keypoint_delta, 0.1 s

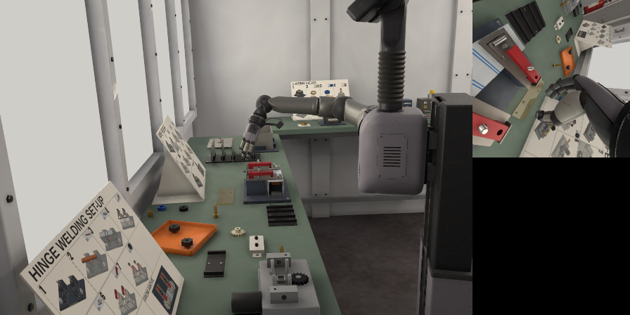R 20 402 1581, -34 91 24, -29 15 -95, 36, tips 13 15 104, 20 63 106, 5 64 105, -8 34 55. Base. Camera 1403, -1 25 97, 100 5 0

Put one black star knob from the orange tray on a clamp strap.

R495500490502499502499500494t500498500i500503500m500502500r500500500 B500500500
